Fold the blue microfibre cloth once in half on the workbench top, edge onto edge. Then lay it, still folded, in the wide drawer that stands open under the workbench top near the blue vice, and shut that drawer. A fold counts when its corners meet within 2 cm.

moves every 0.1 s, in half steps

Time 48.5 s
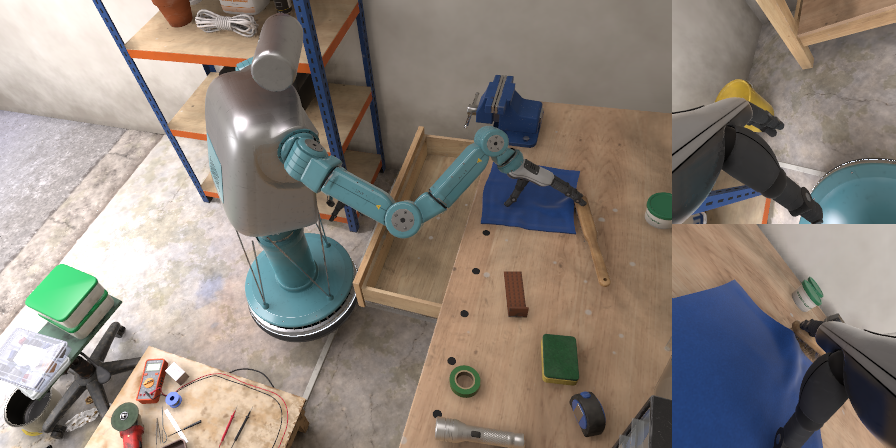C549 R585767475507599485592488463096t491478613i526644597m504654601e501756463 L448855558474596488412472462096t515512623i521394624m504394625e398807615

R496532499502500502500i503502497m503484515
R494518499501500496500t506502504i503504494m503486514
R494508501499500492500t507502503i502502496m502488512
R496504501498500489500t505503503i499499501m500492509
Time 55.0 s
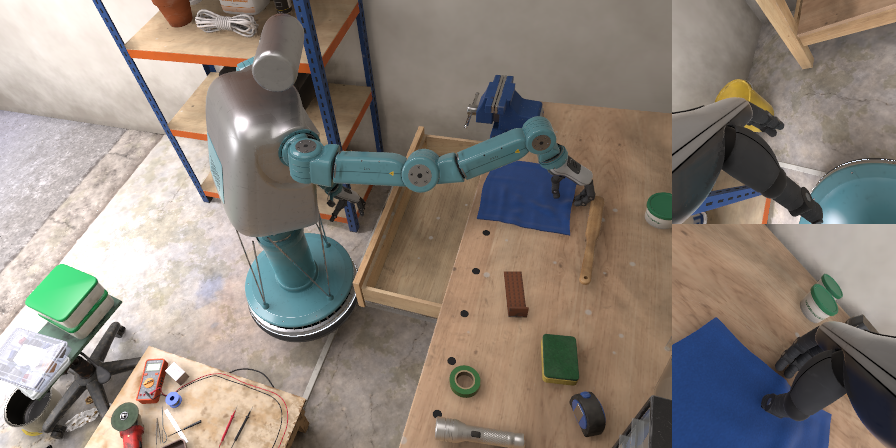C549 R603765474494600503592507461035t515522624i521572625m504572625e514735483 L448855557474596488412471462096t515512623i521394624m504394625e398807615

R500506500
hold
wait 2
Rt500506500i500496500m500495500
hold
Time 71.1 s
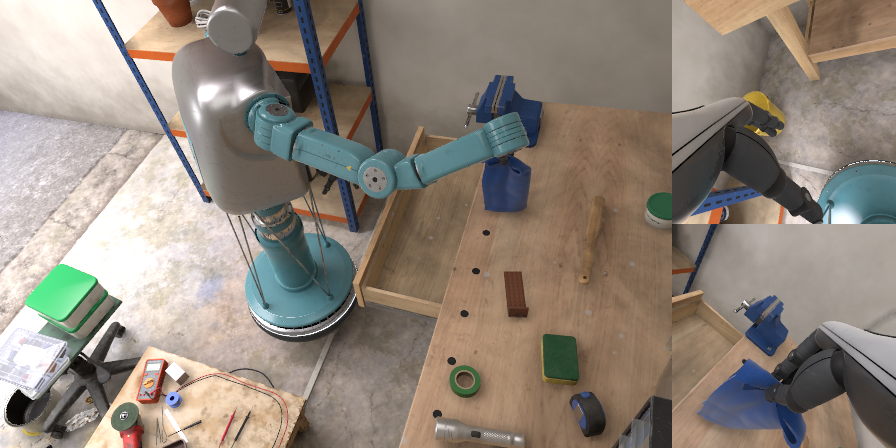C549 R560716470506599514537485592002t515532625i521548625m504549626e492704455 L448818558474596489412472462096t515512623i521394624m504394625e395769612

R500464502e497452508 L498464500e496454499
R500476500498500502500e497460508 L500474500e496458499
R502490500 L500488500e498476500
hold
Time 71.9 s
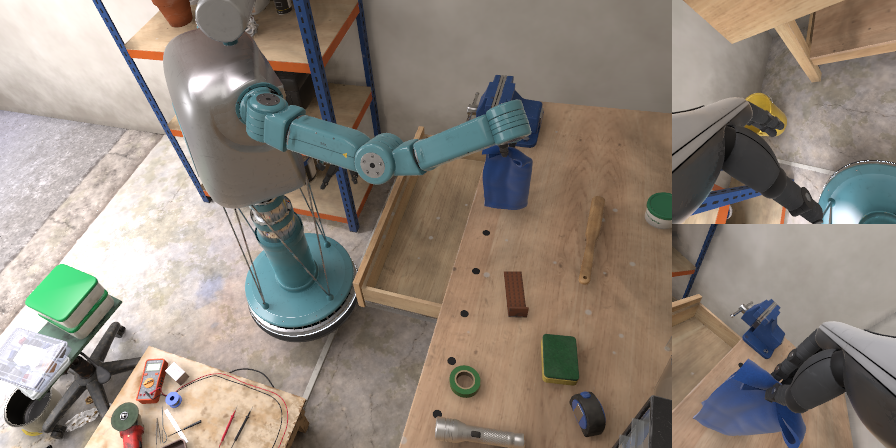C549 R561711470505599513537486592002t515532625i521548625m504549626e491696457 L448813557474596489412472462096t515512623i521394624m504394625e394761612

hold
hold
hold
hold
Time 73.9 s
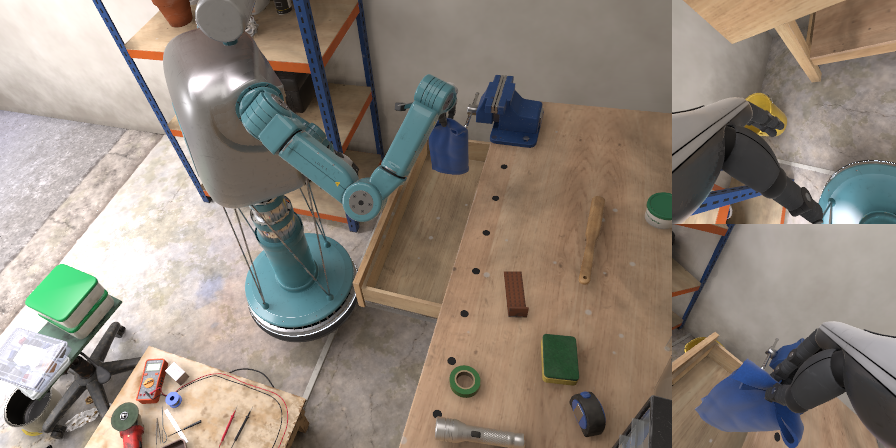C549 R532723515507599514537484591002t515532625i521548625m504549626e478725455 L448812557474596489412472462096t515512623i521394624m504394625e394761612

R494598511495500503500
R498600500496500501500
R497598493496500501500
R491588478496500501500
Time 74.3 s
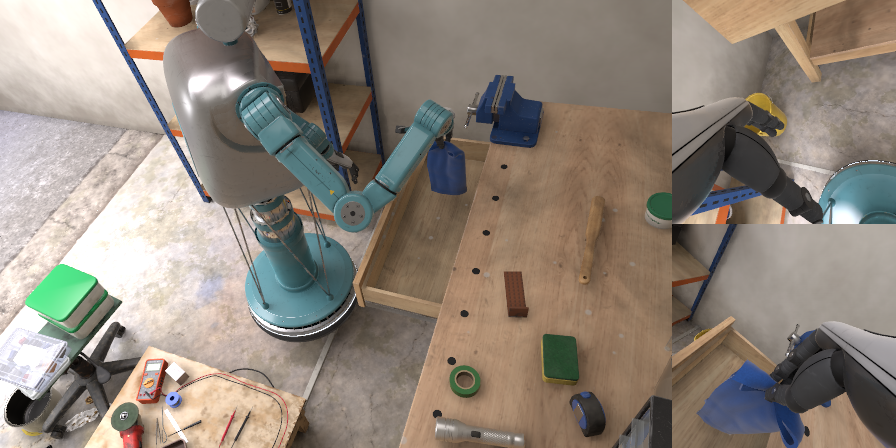C549 R531744516505599511538488592002t515532625i521548625m504549626e470733454 L448812557474596489412472462096t515512623i521394624m504394625e394761612

R486578463496500501500e454526485
R481568452
R478562448498500502500
R477558444
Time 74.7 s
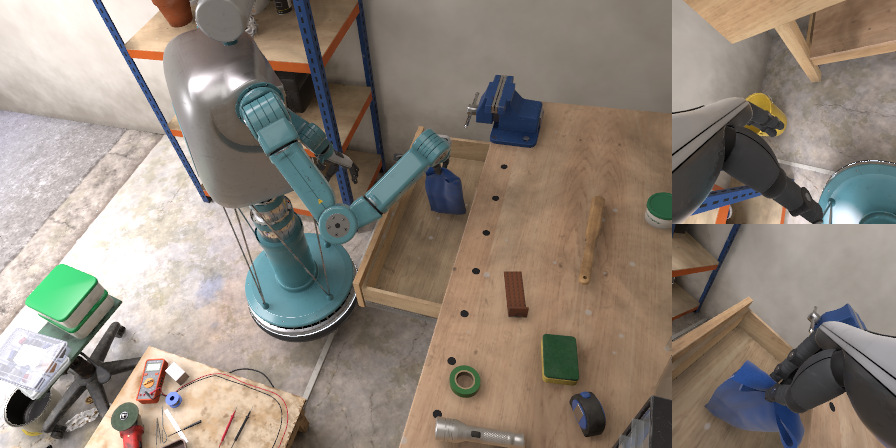C549 R527759507504600509538490592002t515532625i521548625m504549625e459738449 L448812557474596489412472462096t515512623i521394624m504394625e394761612

R479556442
R478556444498500502500
R477558444
R477558444496500501500
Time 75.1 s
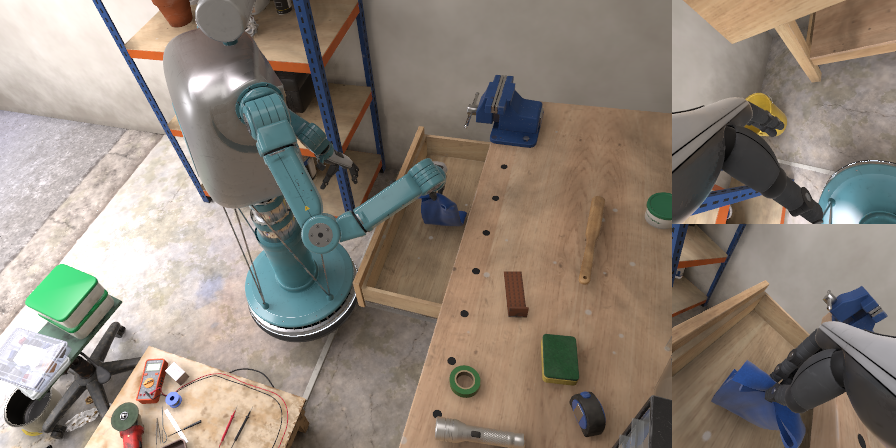C549 R522772495503600508538491592002t515532625i521548625m504549625e449739445 L448812557474596489412472462096t515512623i521394624m504394625e394761612

R477558444
R478558444
R478558444498500502500
R478556446496500501500
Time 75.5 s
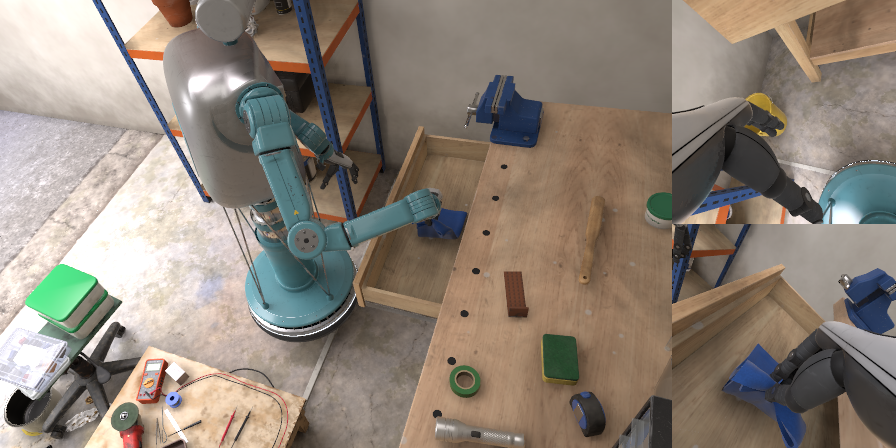C549 R517784483503600507538493592002t515532625i521548625m504549625e441740443 L448812557474596489412472462096t515512623i521394624m504394625e394761612

R476554446
R478548448496500501500
R482542451496500501500
R483536455496500501500
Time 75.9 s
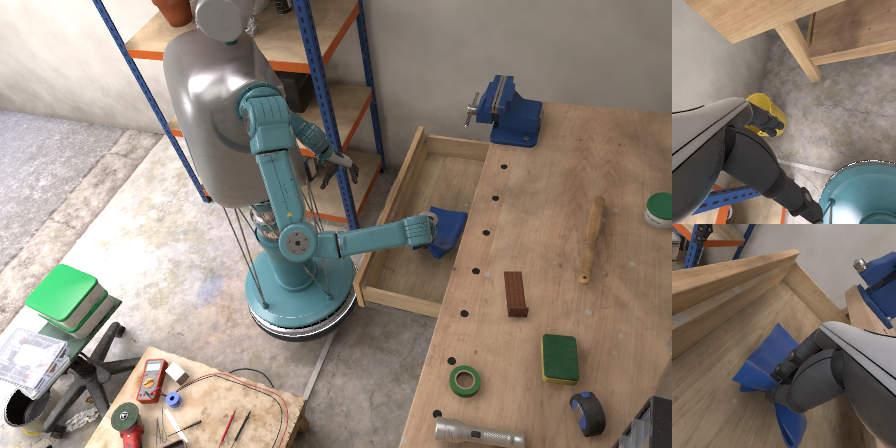C549 R513794471502600504538495593002t515532625i521548625m504548625e436741442 L448812557474596489412472462096t515512623i521394624m504394625e394761612

R483532457493500503500
R484526461493500503500
R487522468
R491514480496500501500
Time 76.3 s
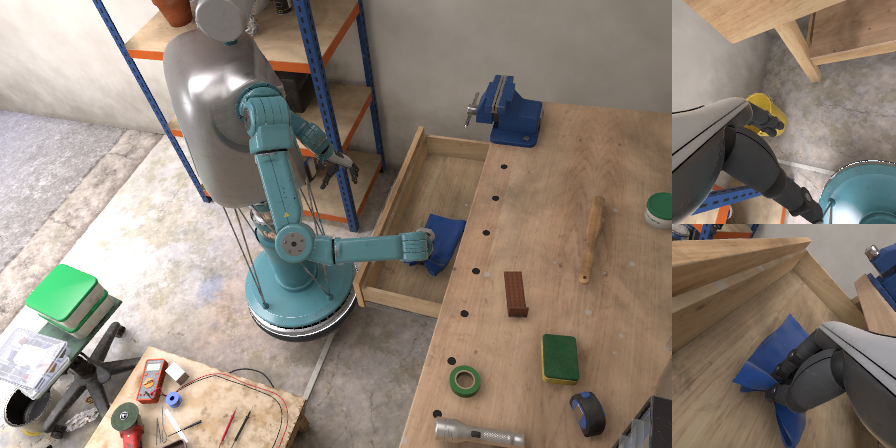C549 R509800463500600501538499593002t515531625i521548625m504548625e434740441 L448812557474596489412472462096t515512623i521394624m504394625e394761612

hold
hold
hold
Rt505542479i496475485m502487492
Rt503527489i498489494m501498496
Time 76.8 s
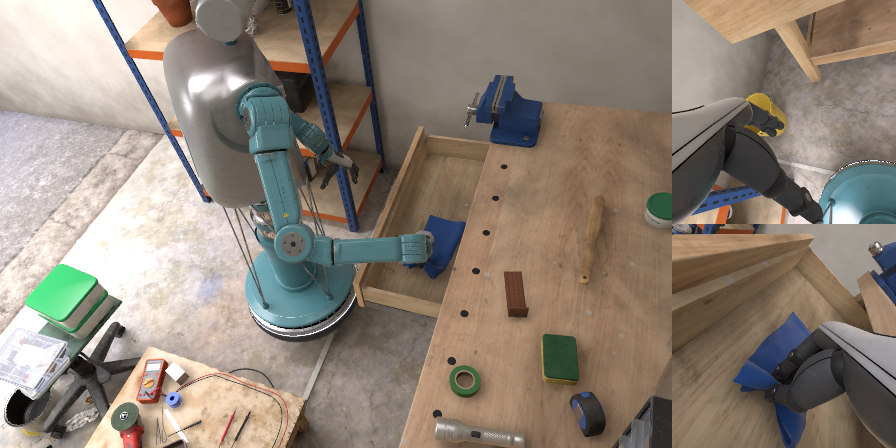C549 R509801462500600500538500593002t515531625i521548625m503548625e434740441 L448812557474596489412472462096t515512623i521394624m504394625e394761612

Rt501504498i500510500m501514500
Rt500493500i501519501m501520501
Rt501490500i502520500m500517500
Rt500489501i501515499
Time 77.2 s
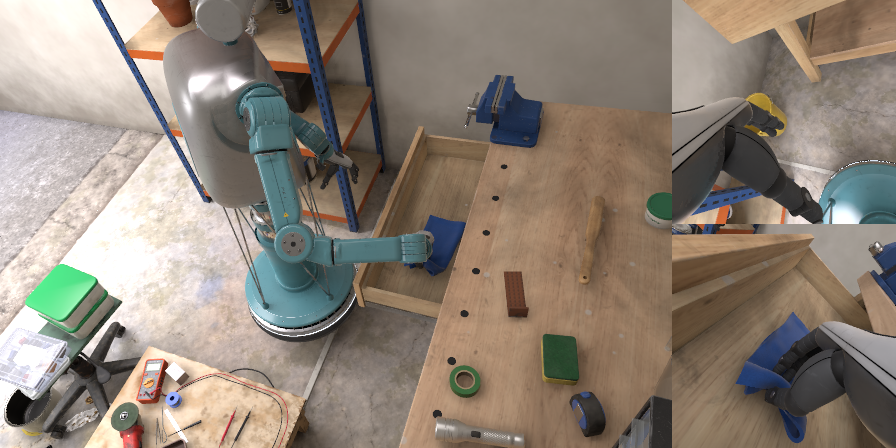C549 R509801462500600500538500593025t515528624i521566626m504567626e434740441 L448812557474596489412472462096t515512623i521394624m504394625e394761612

Rt500496500i500504499m500503499
Ri500499500m500499500
Rt500501500
Rt500501500i500498500
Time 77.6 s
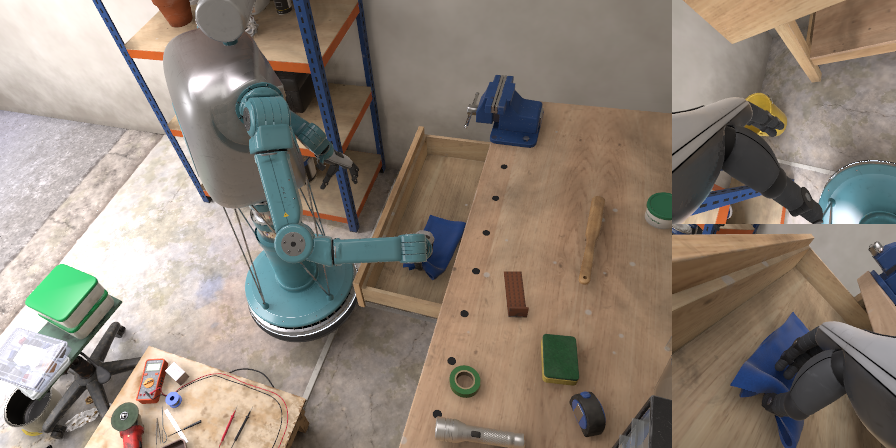C549 R509801462500600500538500593032t515523624i521570625m504569625e434740441 L448812557474596489412472462096t515512623i521394624m504394625e394761612

R500494500i500499500
R500476500
R496452499
R489432502
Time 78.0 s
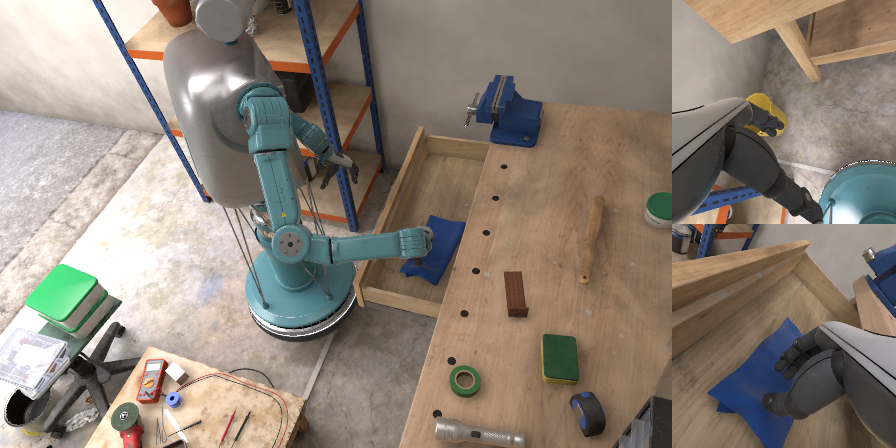C549 R508794462500600500538500593031t515524624i521569625m504569625e433738440 L448812557474596489412472462096t515512623i521394624m504394625e394761612

R481420505
R472414508e472484483
R472420508e474486488
R477438504
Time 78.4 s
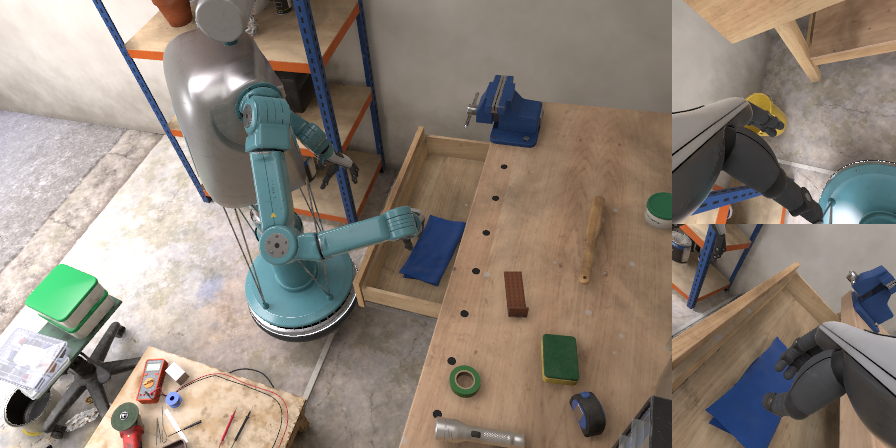C549 R503777464501600499538500593031t515524624i521569625m504569625e427735436 L448812557474596489412472462096t515512623i521394624m504394625e394761612

R485460504
R494482501
hold
R500500500
hold
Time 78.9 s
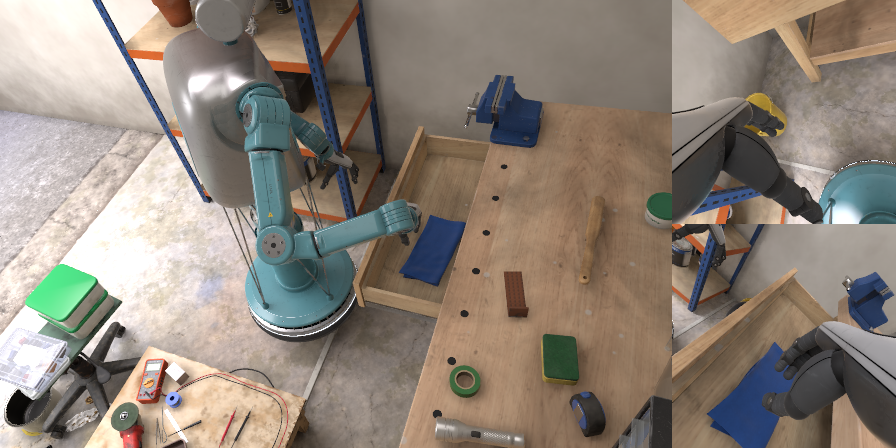C549 R502773464500600500538500593031t515524624i521569625m504569625e426733435 L448812557474596489412472462096t515512623i521394624m504394625e394761612

R498502500502496500500t500504500i500496500m500496500
R495508495502488500500t500505500
R489512490502480500500i500496500m500495500
R484518485504472501500t500504500i500496500m500495500
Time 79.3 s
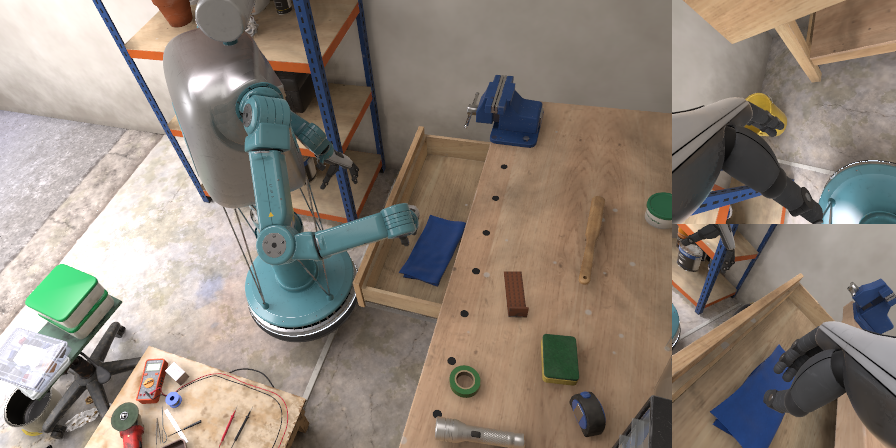C549 R501774463500600501530499595022t515528624i521565625m504565625e427733435 L448812557474596489412472462096t515512623i521394624m504394625e394761612

R482520483504466499500t500504500i500496500
R482522483504462499500t500507498i500495499m500498499
R482524483504462501500t499500500i500499500m500499500
R482526483504464501500t500505499i500497499m500498500
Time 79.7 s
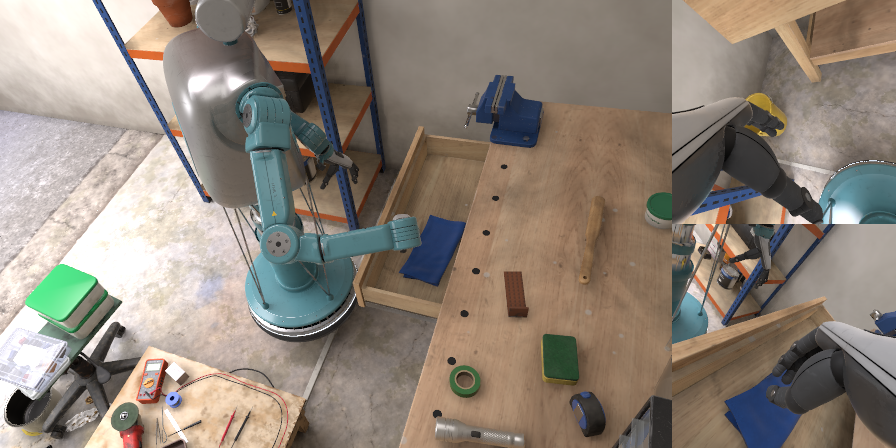C549 R497779460500600504504496600013t515534623i521561625m504561625e430731434 L448812557474596489412472462096t515512623i521394624m504394625e394761612

R482532483504464501500t502515495i499490497m500495498
R484542485502464500500t500499500i500501500m500500501
R488552488502466500500t499494502i500504502m500502501
R493560493502472500500t499491503m500503501
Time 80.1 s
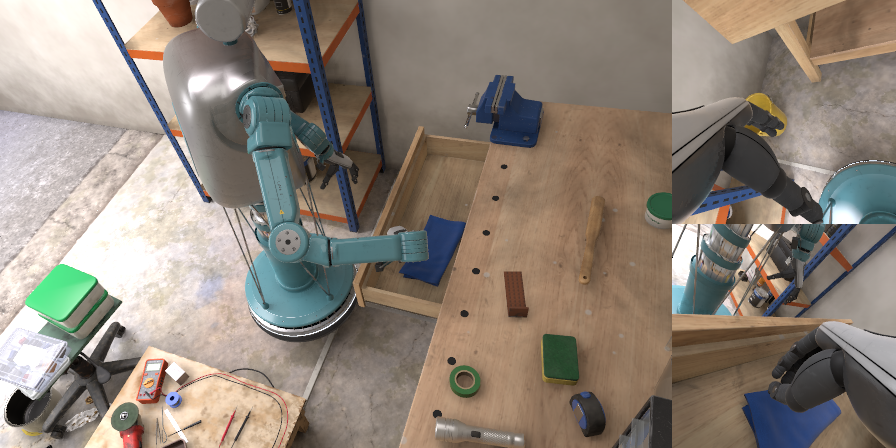C549 R493788457498600507478493597009t515536623i521559625m504560625e435731434 L448812557474596489412472462096t515512623i521394624m504394625e394761612

R498560498502480500500
R500552500502486500500
R500540500500490500500
R500520500
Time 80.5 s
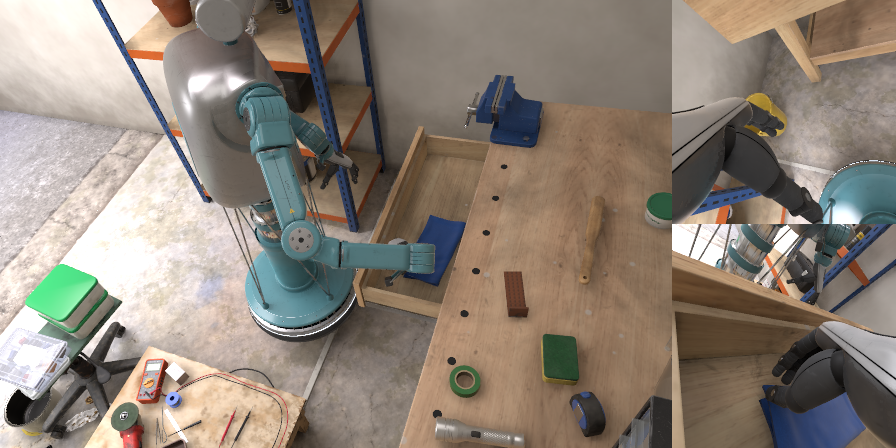C549 R493799456497600508467491594014t515532624i521561626m504561625e440734437 L448812557474596489412472462096t515512623i521394624m504394625e394761612

hold
hold
R500500500
hold
R500508500
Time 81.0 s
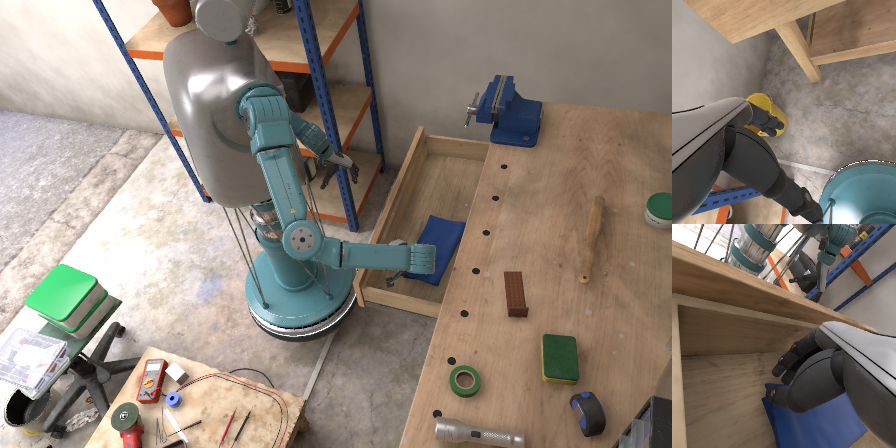C549 R493800456497600507466492594014t515532624i521561626m504561625e440734437 L448812557474596489412472462096t515512623i521394624m504394625e394761612

R502518502498500498500
R502524502
R502522502496500497500
R500516500
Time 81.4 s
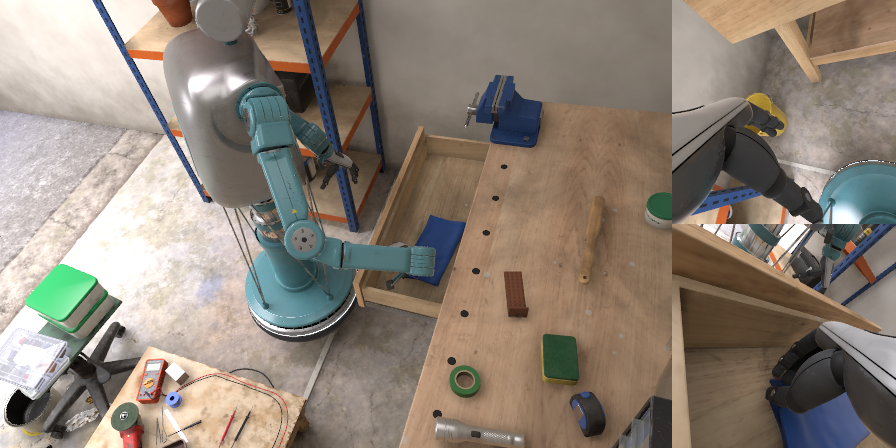C549 R493804457498600506466494594014t515532624i521561626m504561625e440735438 L448812557474596489412472462096t515512623i521394624m504394625e394761612

R500506500
hold
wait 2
R500502500
R500504500
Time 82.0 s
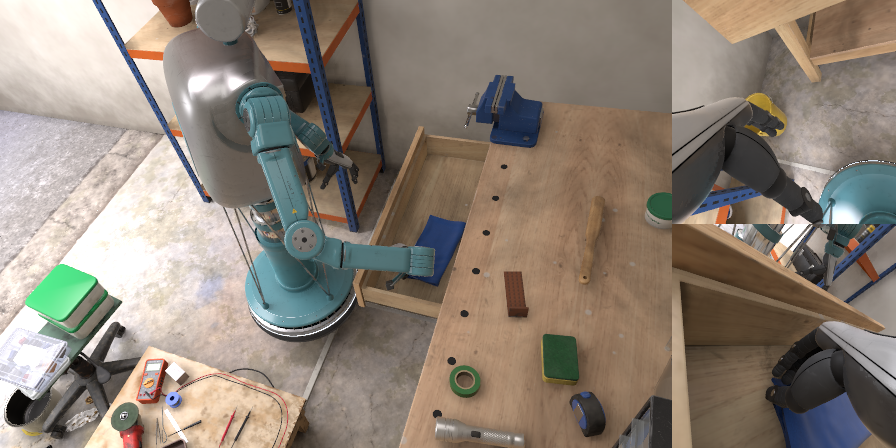C549 R493805457499600505466495594014t515532624i521561626m504561625e440735439 L448812557474596489412472462096t515512623i521394624m504394625e394761612

R500506500
R500508500m500501501
R500510500
hold
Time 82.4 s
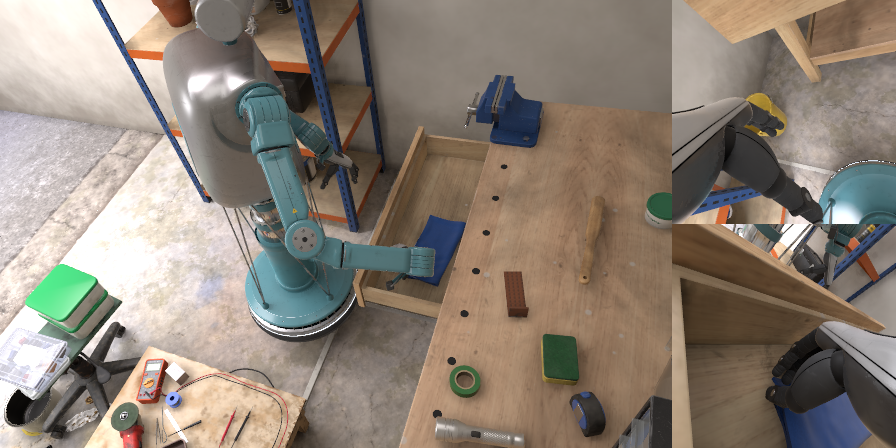C549 R494805457499600505466495594014t515533624i521561626m504561625e441736439 L448812557474596489412472462096t515512623i521394624m504394625e394761612

hold
Rt500504500i500495499m500496500
R500508498 L500500500
R501508496498500502500i500496500m500496500
R501508496t500511497i500494498m500497499
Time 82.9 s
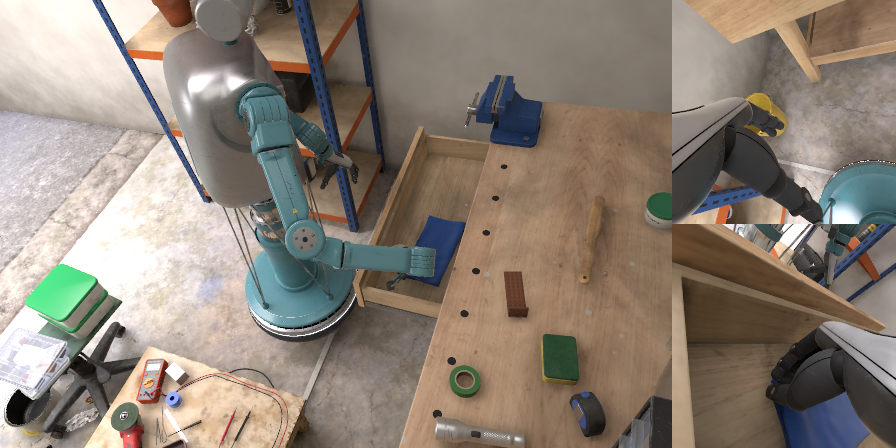C549 R494805456499600505466495594007t516535624i521557625m504557625e441736439 L448812558474596489412472462096t515512623i521394624m504394625e394761612

R500508498498500500500t502525490i499484494m500493497
R498508498t504533483i499479489m501490495
Rt503524487i499484492
Rt503520489i499487493m500493497
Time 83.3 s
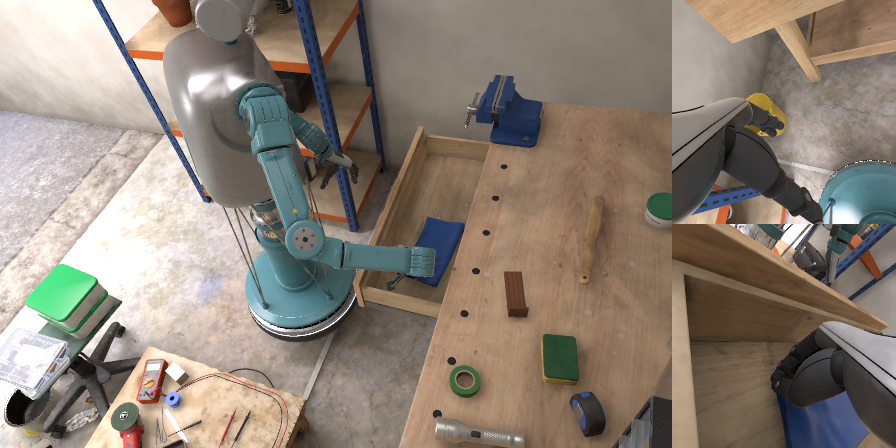C549 R494806456499600504466496594000t515545621i520551623m505555623e441736439 L448812558474596489412472462096t515512623i521394624m504394625e394761612

Rt503518491i500488494m500494498
Rt503515493i501489495
Rt504513495i502490496m501495499
R500500500t503511495i501491496m500496499
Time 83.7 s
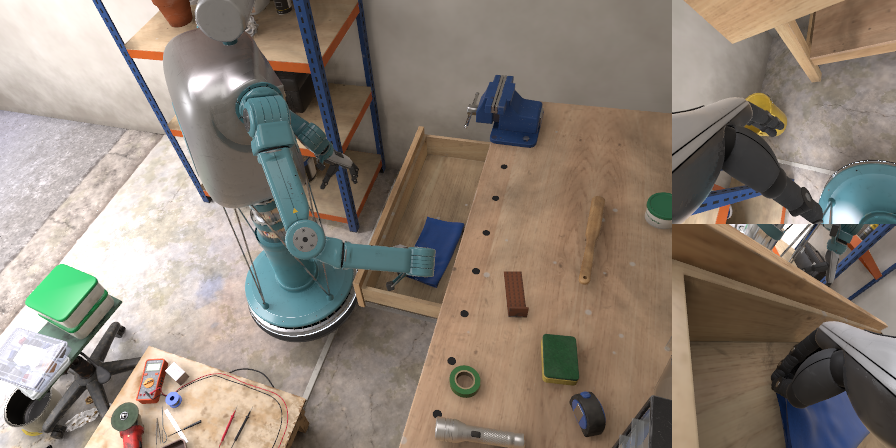C549 R494806456499600504466496594000t515544622i520552624m504554624e441736439 L448812558474596489412472462096t515512623i521394624m504394625e394761612

R500494500t502510496i500492497
R500490498t502509497i500493497m500497499
R500492500t502507498i500494498
R500496500t502506498i500495498
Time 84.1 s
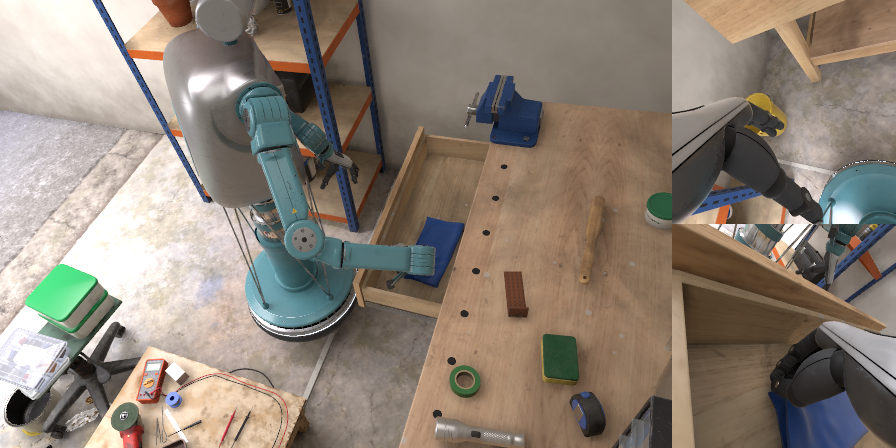C549 R494804456499600504466496594000t515544622i521552624m504555624e441735438 L448812557474596489412472462096t515512623i521394624m504394625e394761612

Rt501505498m500498499
Rt501503499i499496499m500498500
Rt501502499i499497499m500499500
Rt501498500i500501500m500502500
Rt500491502i500507501m500507501
Rt500487502i500511501m500509501
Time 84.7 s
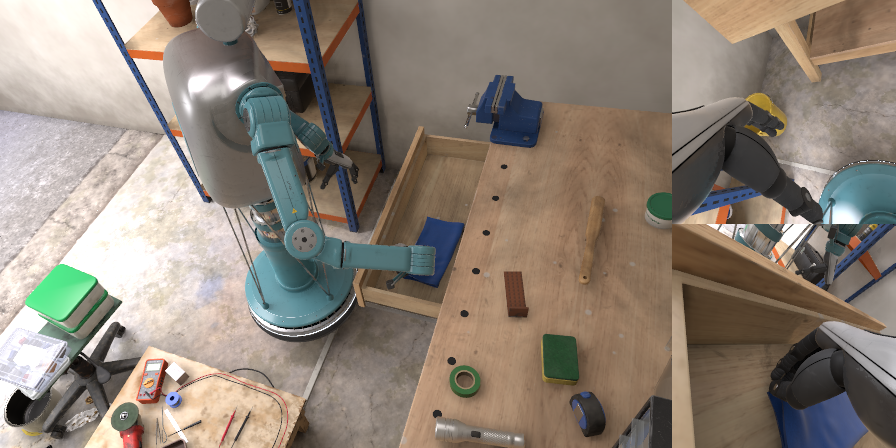C549 R494804456499600504466496594005t515538623i521557625m504559625e441735438 L448812557474596489412472462096t515512623i521394624m504394625e394761612

hold
Rm500504500
hold
hold
R500496500
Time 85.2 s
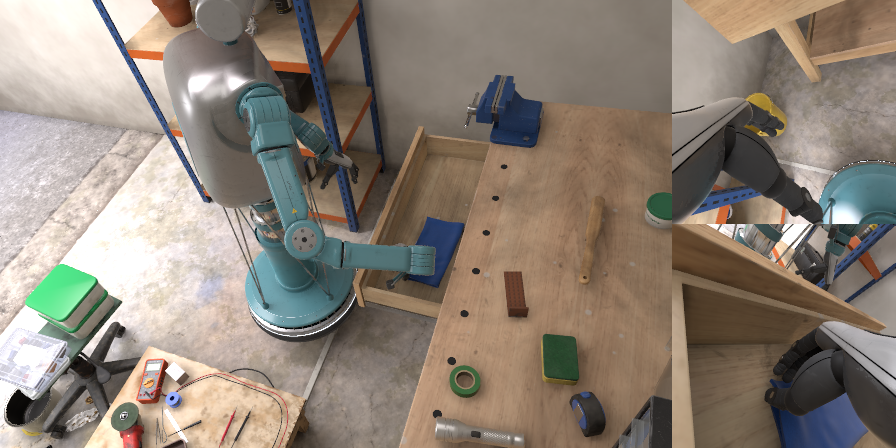C549 R494804456499600504466496594020t515530624i521564625m504564625e441735438 L448812557474596489412472462096t515512623i521394624m504394625e394761612

R500482500
R498464502500502500500
R497450506498510500500
R494444509498520500500
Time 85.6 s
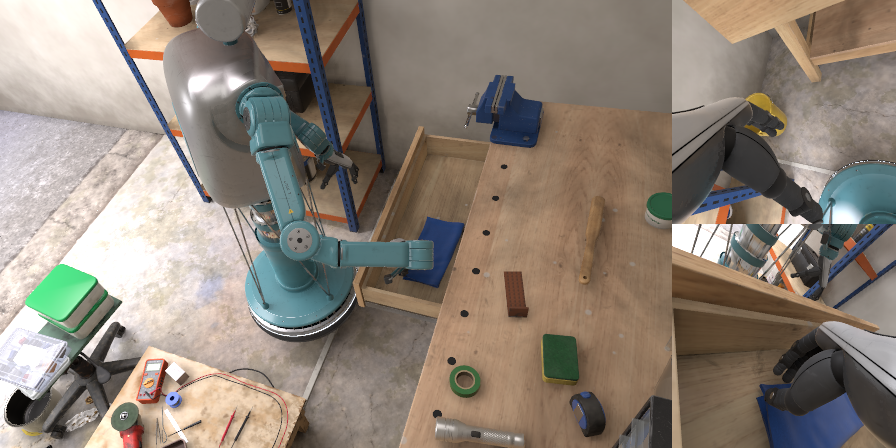C549 R494797456499600503469497595020t515530624i521564625m504564625e438733436 L448812557474596489412472462096t515512623i521394624m504394625e394761612

R494446515496530499500
R493454517496534499500
R494464513498528500500
R494474509500520500500
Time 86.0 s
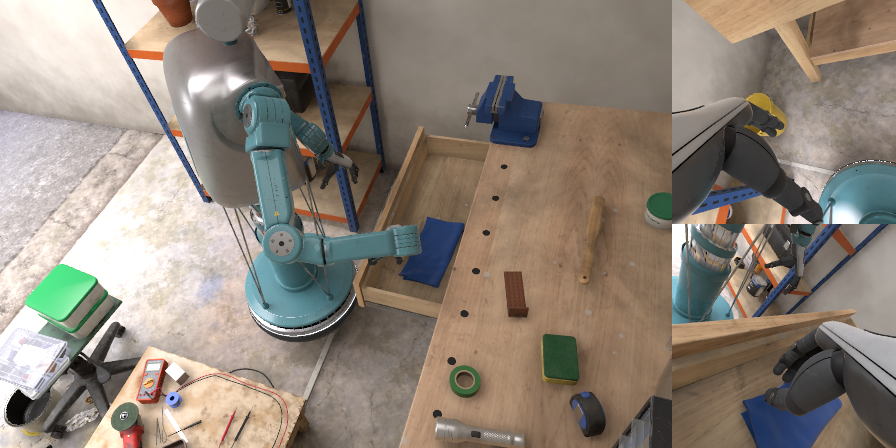C549 R492787459500600500490500599020t515530624i521564625m504564625e429732434 L448812557474596489412472462096t515512623i521394624m504394625e394761612

R497486506500510500500
hold
hold
R500500500500502502500
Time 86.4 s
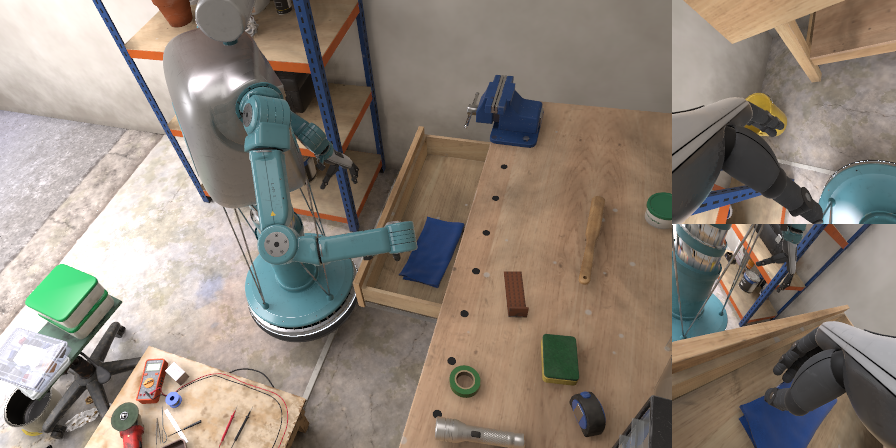C549 R492785460500600500495500600020t515530624i521564625m504564625e427732434 L448812557474596489412472462096t515512623i521394624m504394625e394761612

R502490500500510502500
R502478502500520500500
R501466506500528500500
R501458506500534500500
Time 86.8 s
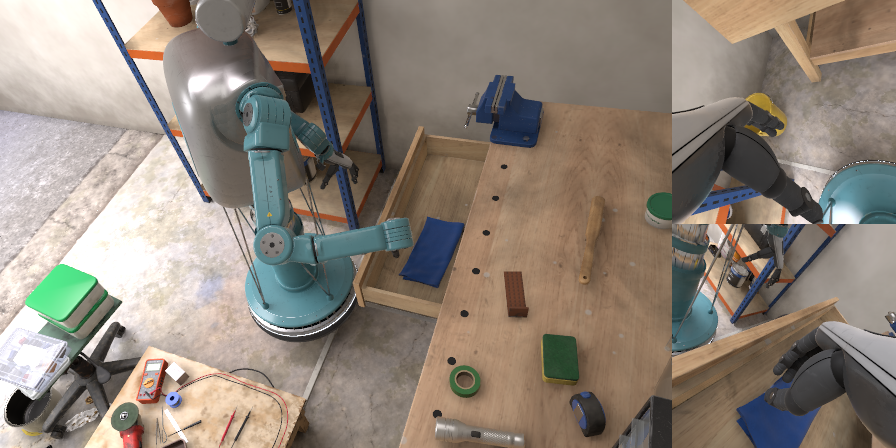C549 R492781460500600500508500600020t515530624i521564625m504564625e424732434 L448812557474596489412472462096t515512623i521394624m504394625e394761612

R498454510500538500500
R490456515500538498500
R467466531499530494500
R442476546497522491500
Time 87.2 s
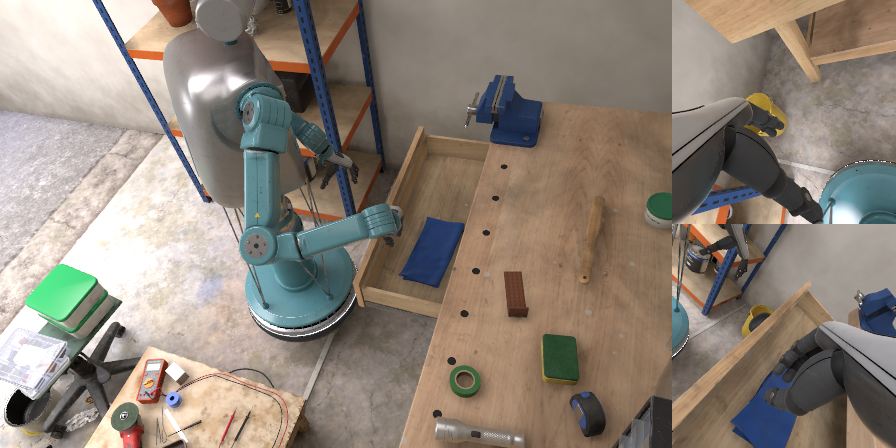C549 R489772464502600499533500594020t515530624i521564625m504564625e414733436 L448812557474596489412472462096t515512623i521394624m504394625e394761612

R420490556496512487500
R414506559494504485500
R425532553494500485500
R445558538494500485500
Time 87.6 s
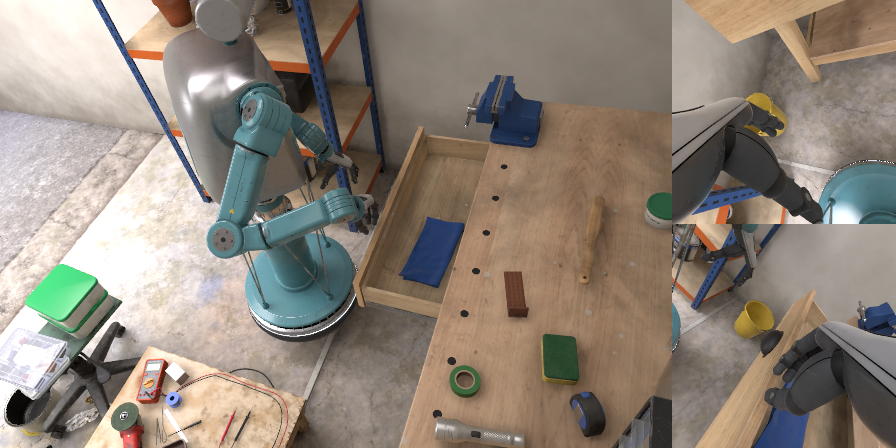C549 R473774476512599495538500592020t515530624i521564625m504564625e392734447 L448812557474596489412472462096t515512623i521394624m504394625e394761612

R470578522494498485500
R489584508496498487500e467498527
R496572501496500489500e484494510
R498554500497500491500e492492501
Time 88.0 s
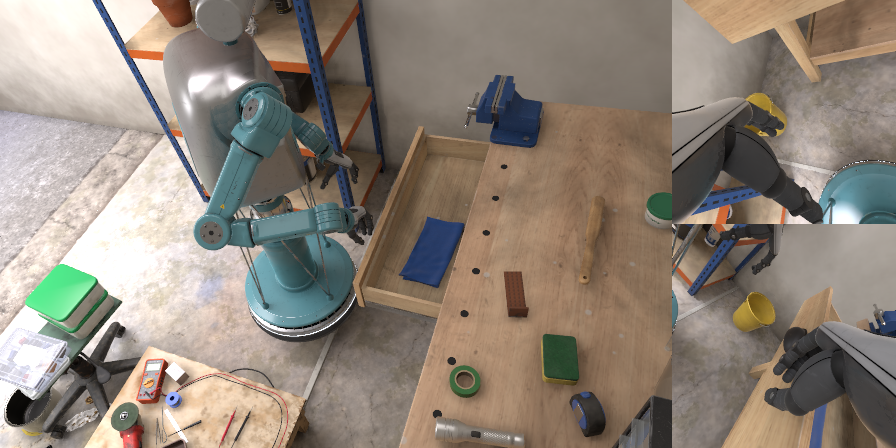C549 R470790478521597491538500592020t515530624i521564625m504564625e383735454 L448812557474596489412472462096t515512623i521394624m504394625e394761612

R498528500e496494497
hold
hold
hold
hold
